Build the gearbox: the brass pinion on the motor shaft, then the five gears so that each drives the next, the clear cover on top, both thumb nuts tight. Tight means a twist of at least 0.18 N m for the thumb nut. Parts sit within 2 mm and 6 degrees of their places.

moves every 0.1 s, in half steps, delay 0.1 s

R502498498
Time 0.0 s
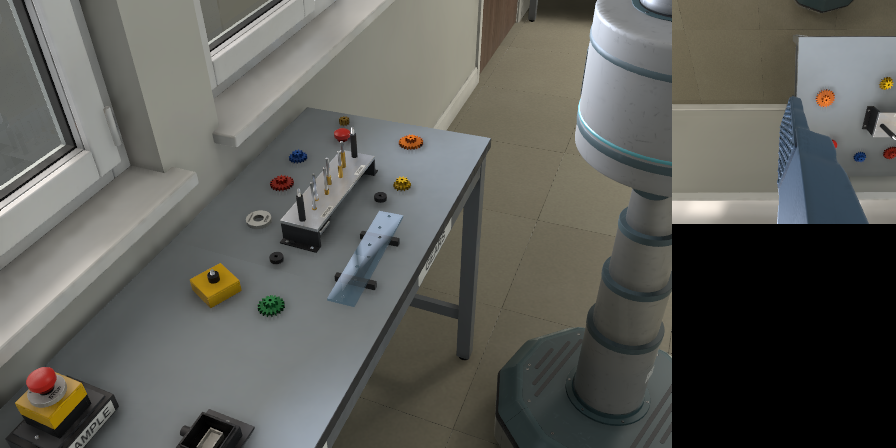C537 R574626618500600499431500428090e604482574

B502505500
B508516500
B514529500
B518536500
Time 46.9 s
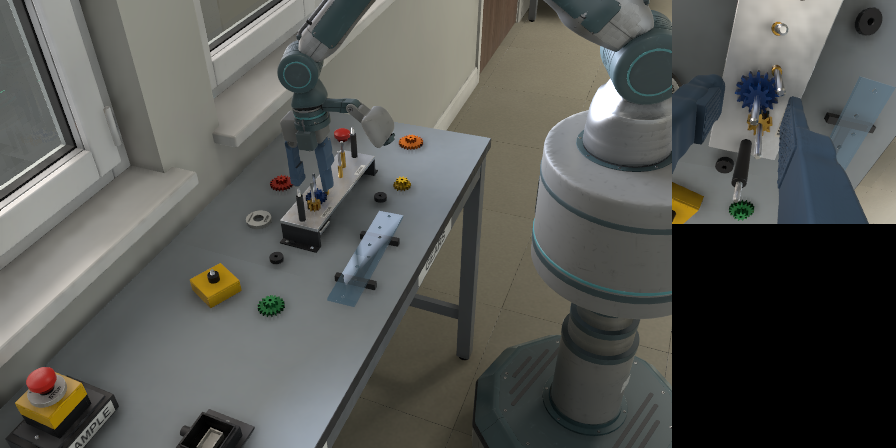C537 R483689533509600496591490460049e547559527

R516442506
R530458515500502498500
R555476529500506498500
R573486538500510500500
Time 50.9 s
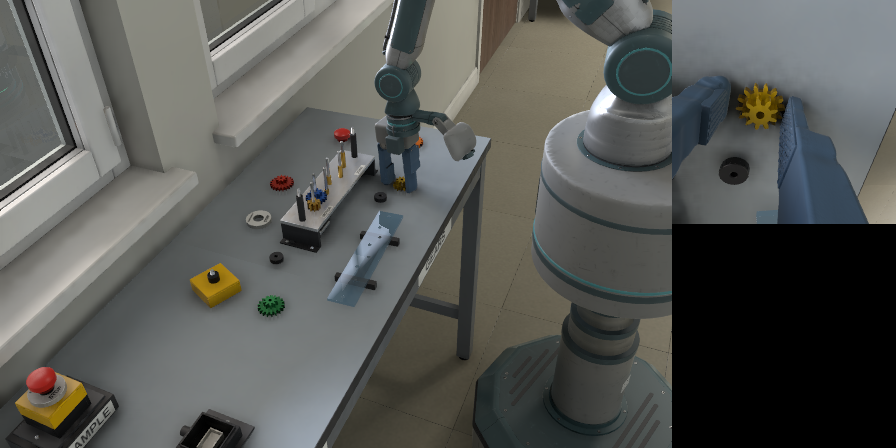C537 R527712556508600494577490438045e553558548

hold
hold
R502496500500500500493
R502496500500500500504
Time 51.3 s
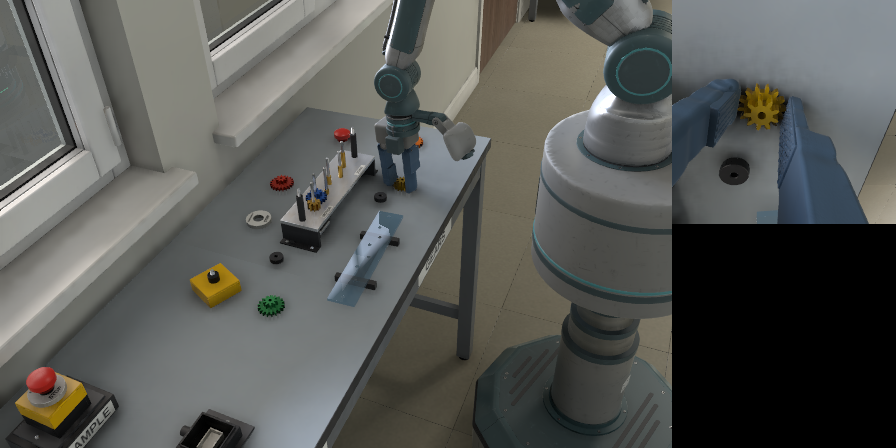C537 R527712556508599494577490438037e552559548

hold
hold
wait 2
R504480500
R502458500500502500500
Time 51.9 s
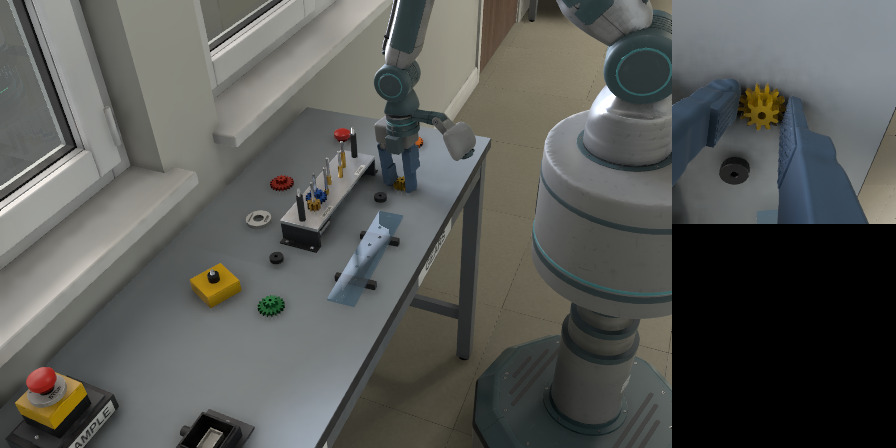C537 R527712556508599494577490438037e553558548

R500430500500506500500
R494412496500508500500
R480400491500510500500
R465400481500514500500
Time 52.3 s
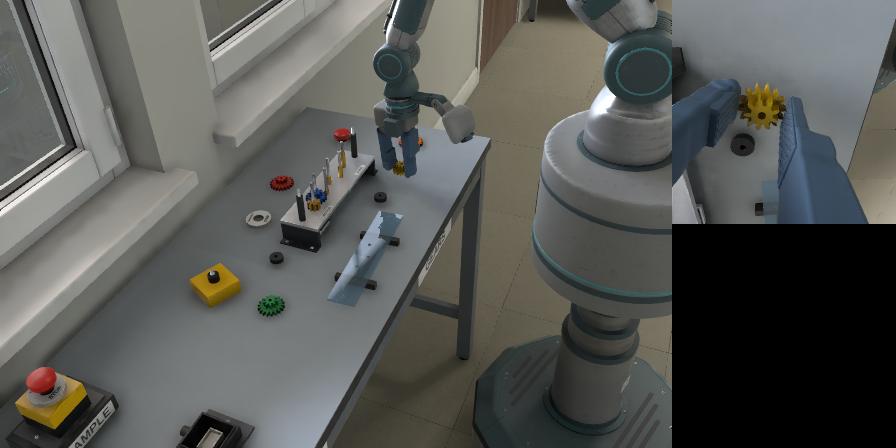C537 R527700556508599494575490435037e561550544

R447410473498516500500
R433424464498514500500
R417442458498514500500
R407460453500514500500
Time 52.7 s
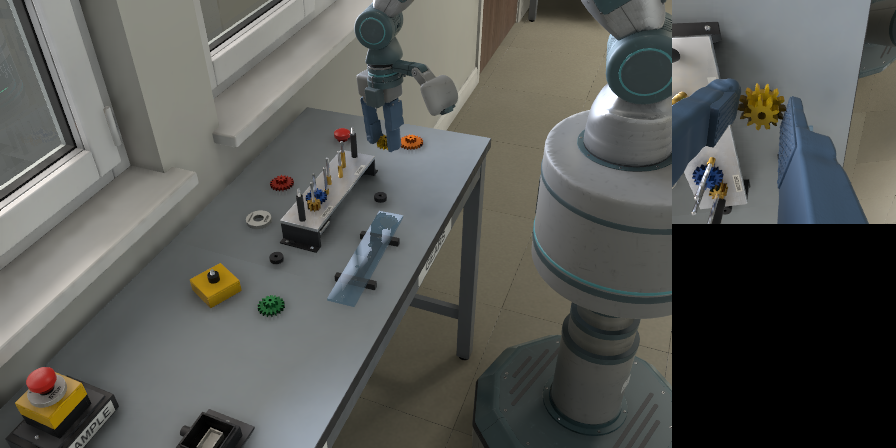C537 R516681551507599493568490427037e568542537

R403478451500514500500
R403490451500514502500
R413506454498512502500
R429518464498510502500
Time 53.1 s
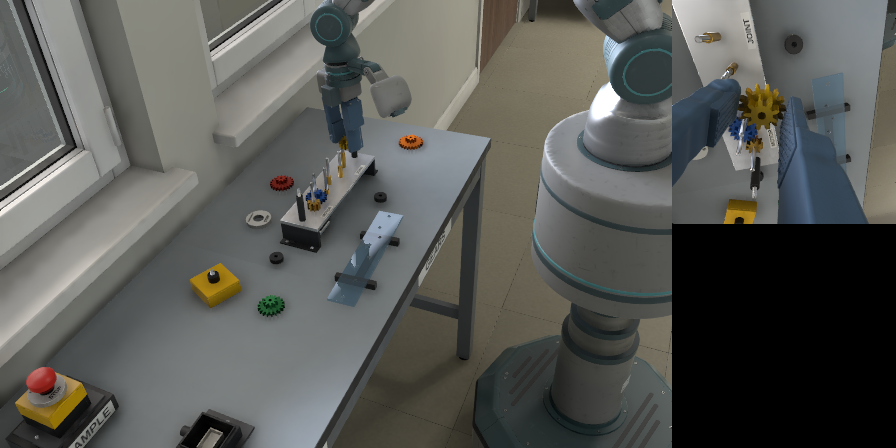C537 R496676541508599493560490421037e560547532

R457526477498508502500
R484526490
R498516498
R502504500500500502500
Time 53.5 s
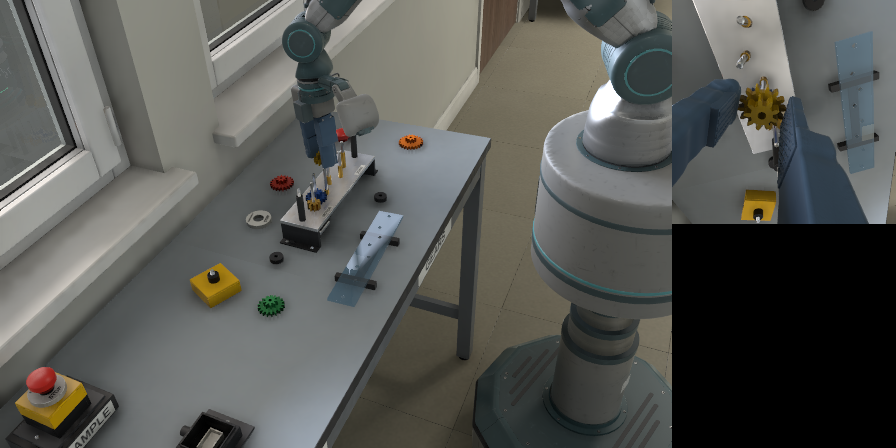C537 R485681536507599491556489418037e552554530

hold
R504498500
hold
R504502500
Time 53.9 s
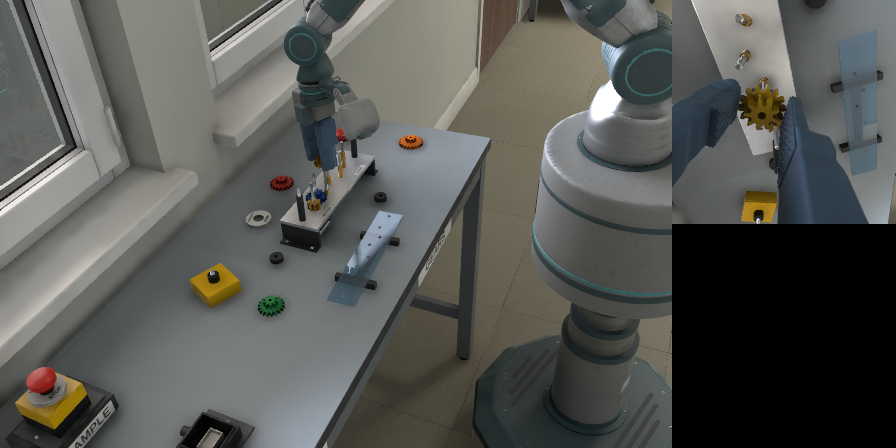C537 R485682536506599491556489418037e552554530

R504506500
R504510500
R502510500
R502508500
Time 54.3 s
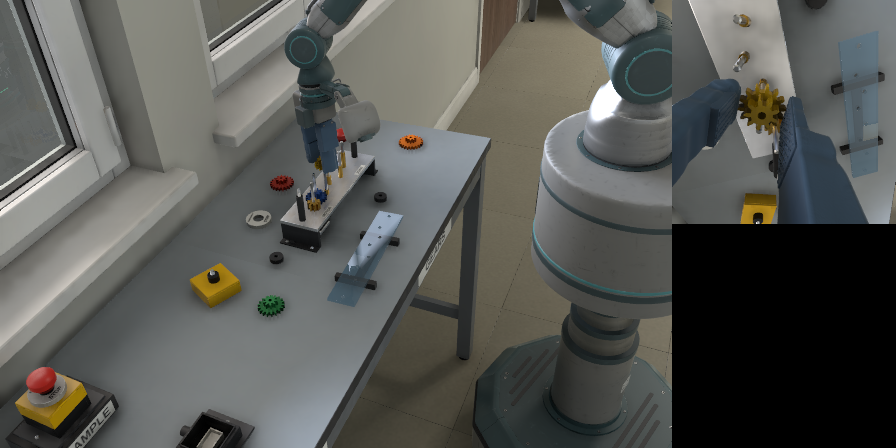C537 R486683536506599491556489418037e551555530

R502508500
R504510500
R502512502
R504510502
